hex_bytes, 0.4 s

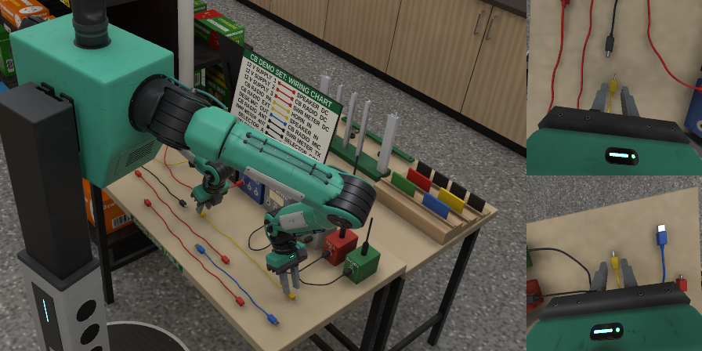R 168 1295 1193, 21 94 -27, -77 -1 -64, 26. L -103 1294 1517, -22 94 26, 76 0 65, 26. Base. Camera 1335, 4 60 80, 100 -7 0

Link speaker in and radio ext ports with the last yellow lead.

7C28068CD800800800AC67B67F88D1800800800C3A800800800
